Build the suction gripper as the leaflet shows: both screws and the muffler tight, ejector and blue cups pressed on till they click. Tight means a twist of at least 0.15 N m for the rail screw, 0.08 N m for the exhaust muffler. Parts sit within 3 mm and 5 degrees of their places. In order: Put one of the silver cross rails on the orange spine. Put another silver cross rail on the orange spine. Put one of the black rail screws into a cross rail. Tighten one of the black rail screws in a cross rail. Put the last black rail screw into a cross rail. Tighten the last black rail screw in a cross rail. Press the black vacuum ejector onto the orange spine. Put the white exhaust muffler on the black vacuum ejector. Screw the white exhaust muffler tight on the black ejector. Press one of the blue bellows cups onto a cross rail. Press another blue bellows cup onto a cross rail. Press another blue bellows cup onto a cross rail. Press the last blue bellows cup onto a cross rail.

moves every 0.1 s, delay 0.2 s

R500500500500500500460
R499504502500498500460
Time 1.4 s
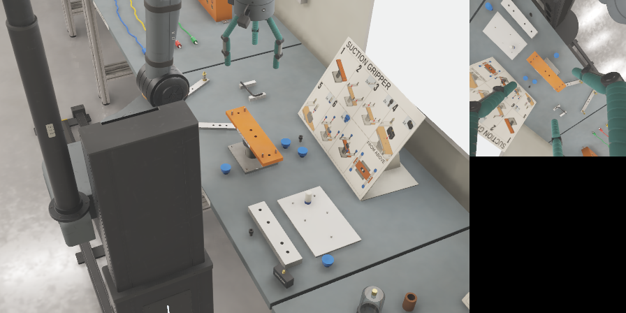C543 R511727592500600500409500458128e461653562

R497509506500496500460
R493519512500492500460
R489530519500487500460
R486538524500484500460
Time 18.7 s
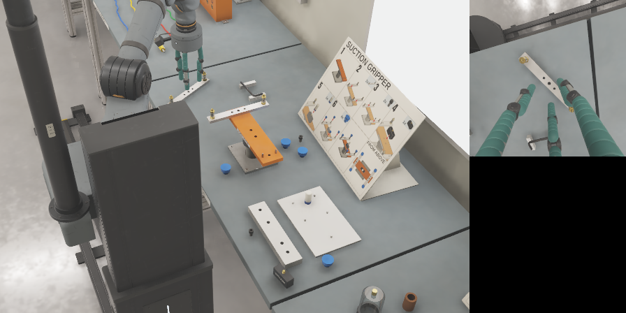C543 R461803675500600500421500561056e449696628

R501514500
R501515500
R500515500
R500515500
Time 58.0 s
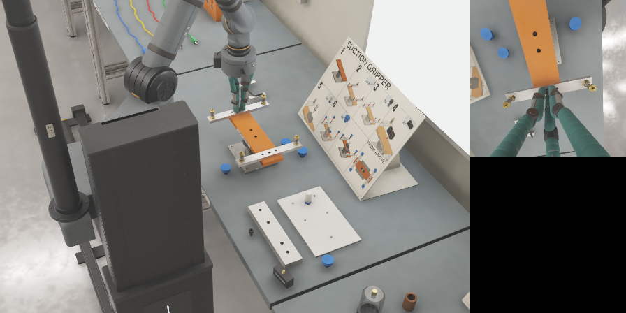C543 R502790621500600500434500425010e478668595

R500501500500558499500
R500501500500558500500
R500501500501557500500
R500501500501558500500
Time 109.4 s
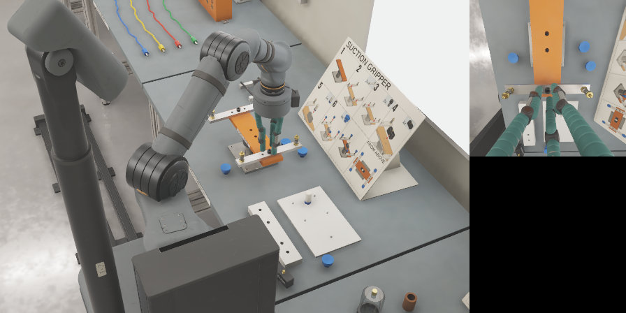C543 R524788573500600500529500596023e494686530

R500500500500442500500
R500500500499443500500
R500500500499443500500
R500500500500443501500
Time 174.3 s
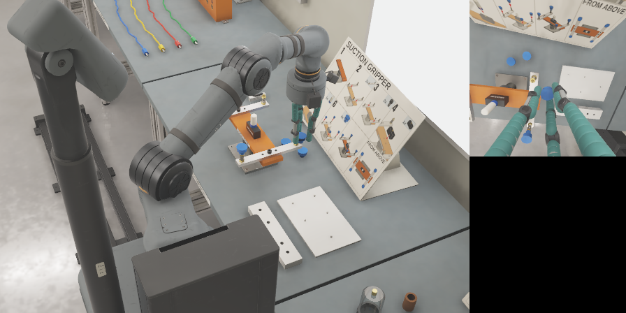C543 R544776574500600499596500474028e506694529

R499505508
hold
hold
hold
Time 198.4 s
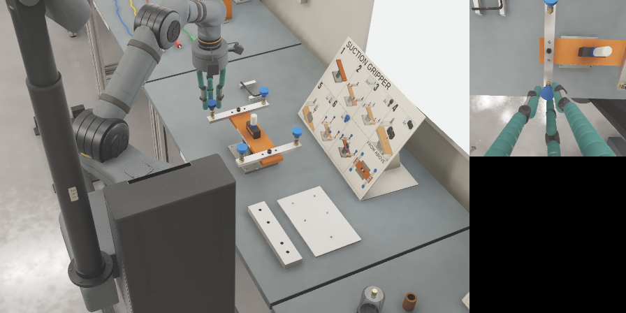C543 R482779612500600500593500464029e455687563

R500504500
R500505500
hold
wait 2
R499501500500500500490
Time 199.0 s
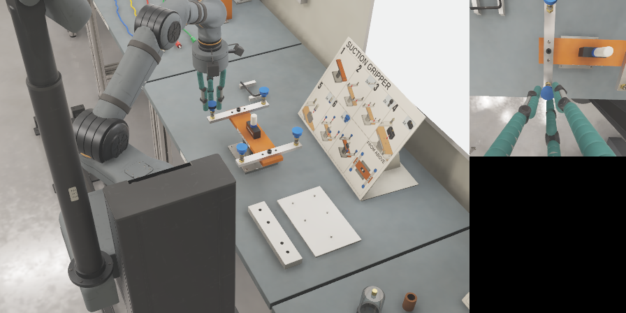C543 R482780611500600500593500464029e455687563

R499501500500500500490
R499501500500500500490
hold
R499503500
R499505500
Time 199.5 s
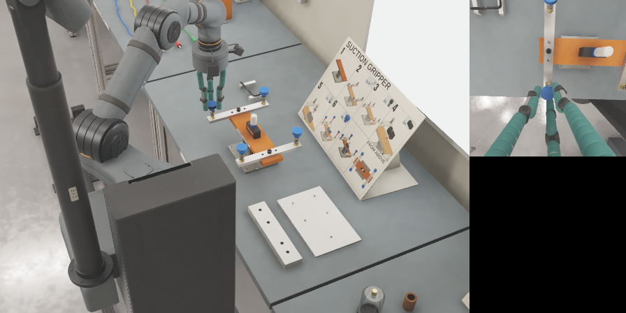C543 R482780611500600500593500464029e455687563

R499507500
R499510500
R499512500
R499514501
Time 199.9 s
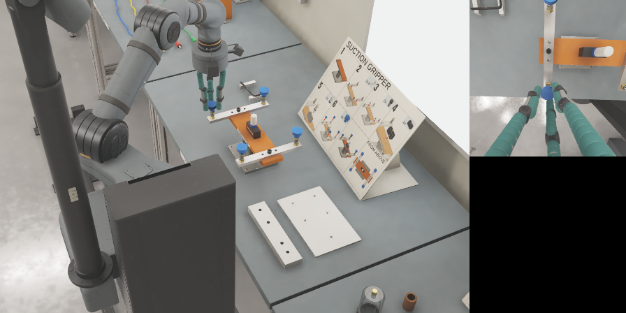C543 R482780611501600501593500464029e455687563

R499515501
hold
hold
hold
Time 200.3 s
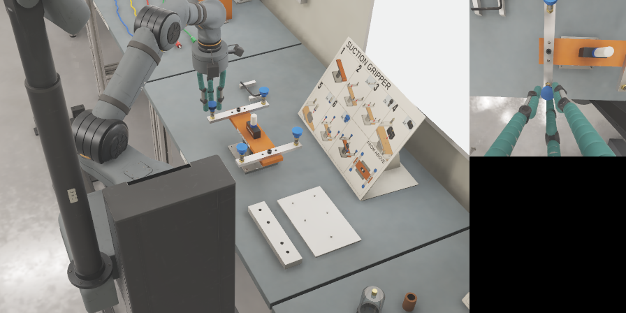C543 R482780611501600501593500464029e455688563

R498511500
R498506500
R498502500
R498498500
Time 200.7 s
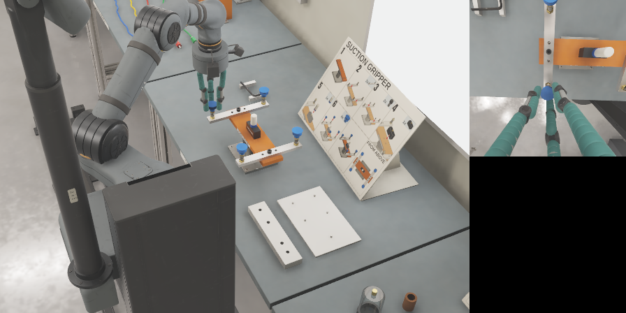C543 R482780612501600501593500464029e455687563

R498497500
hold
hold
R498498500
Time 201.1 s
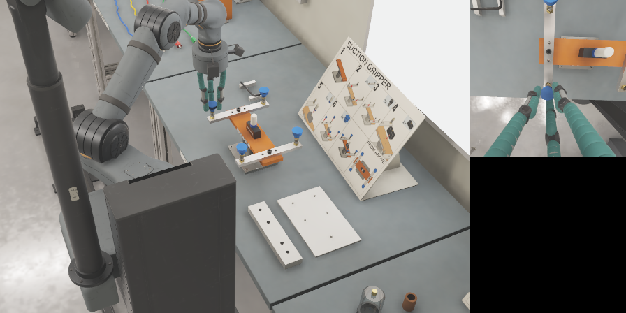C543 R482780612501600501593500464029e455687562

R498499500499500501511
hold
hold
R500500500
hold
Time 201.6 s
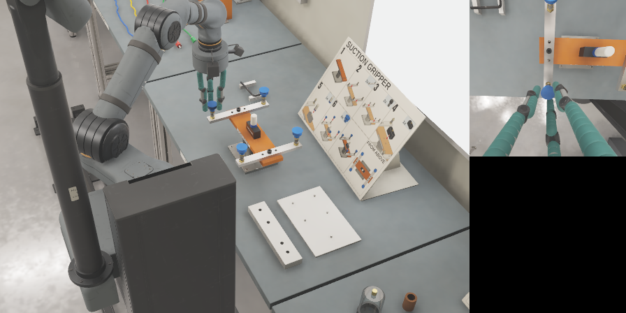C543 R482780612500600500593500464036e455687563

hold
hold
hold
R499494500
R500486500
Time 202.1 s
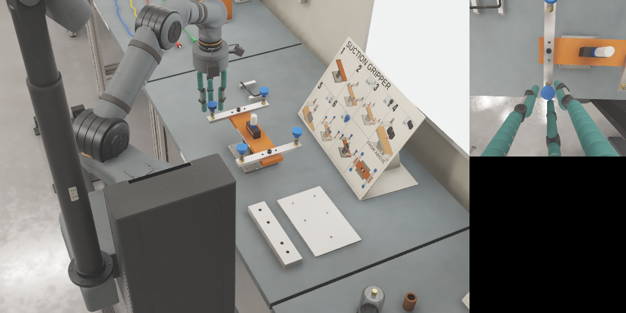C543 R482780612500600500593500464040e455687563

R502474497
R504464492500500500530
R507458484
R509456478
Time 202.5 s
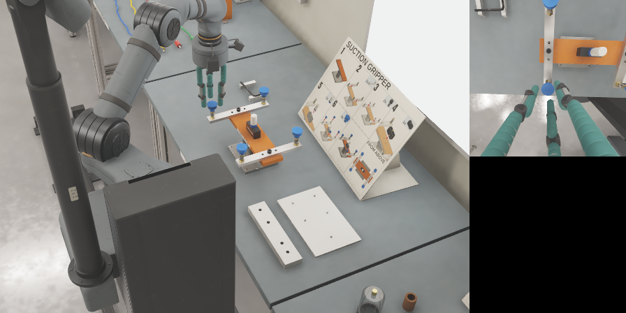C543 R482774611500600500593500464040e455684562

R510459476
R510466478499500500500
R508476484
R505486490
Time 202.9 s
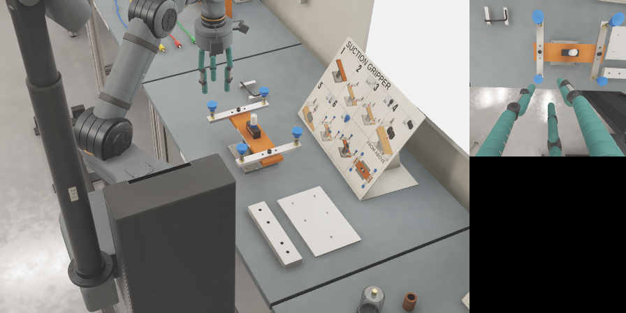C543 R486755603500600501593500464061e454673553

R502494495
hold
hold
hold
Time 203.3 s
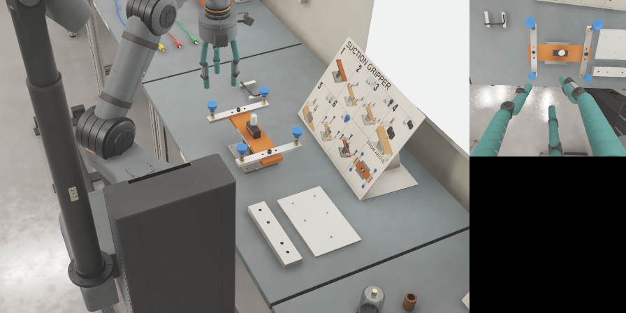C543 R488747598500600501593500464070e454669549

hold
hold
hold
hold
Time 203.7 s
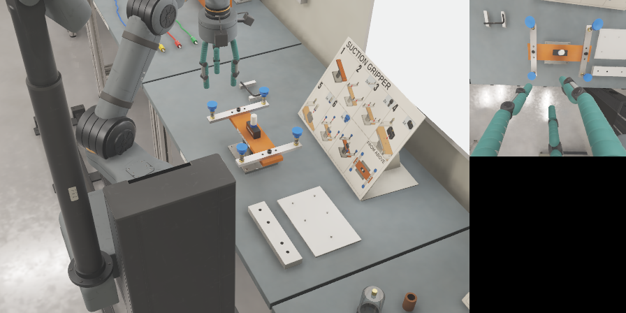C543 R488747598500600500593500464070e455669550

hold
hold
hold
hold
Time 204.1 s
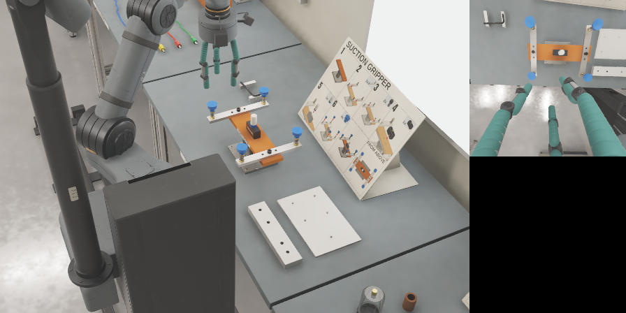C543 R488747598500600500593500464070e455669550

hold
hold
hold
hold
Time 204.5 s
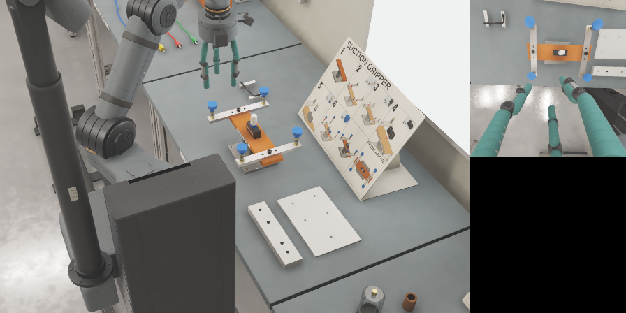C543 R488747598500600500593500464070e455669550

done
